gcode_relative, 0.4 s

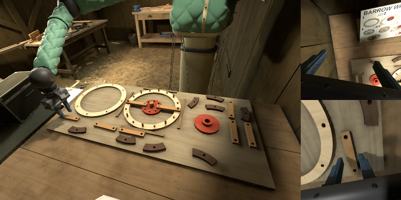R 818 -499 53, 0 0 -100, 99 11 0, 36. L 947 374 431, 20 2 -98, -24 -97 -7, 110. Camera 1092 141 531, -68 -36 -64, -40 91 -9

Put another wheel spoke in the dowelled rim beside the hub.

T1 G91 G1 X0.0 Y0.1 Z-2.8 A0.0 B0.0 C0.2 S35.7
T2 G91 G1 X0.0 Y0.1 Z0.0
